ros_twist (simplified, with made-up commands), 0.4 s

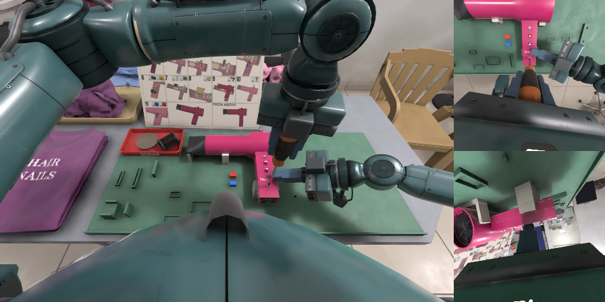R 354 -124 93, 24 86 -46, -96 27 0, 0. L 328 -104 231, 1 1 -100, -24 -97 -1, 29. Base. Head 0 52. Camera 105 0 508, 62 0 -78, 0 -100 0

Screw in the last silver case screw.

right_twist: {linear: {x: 0.000, y: 0.000, z: 0.000}, angular: {x: 0.00, y: 0.00, z: 0.00}}
right_gripper: {position: 0.000}
left_twist: {linear: {x: 0.002, y: 0.007, z: 0.017}, angular: {x: 0.00, y: 0.01, z: -1.05}}
left_gripper: {position: 0.000}
cmd_vel: {linear: {x: 0.000, y: 0.000}, angular: {z: 0.000}}
head: {pan: 0.00, tilt: 0.00}
